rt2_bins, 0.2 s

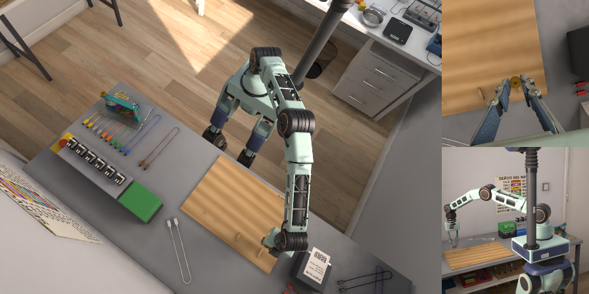R 556 414 82, 0 0 -100, -1 100 0, 25. Base. Camera 781 187 1173, -39 -14 -91, -56 82 11

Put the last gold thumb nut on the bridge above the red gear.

0 127 121 135 128 128 132 220 128 128 128
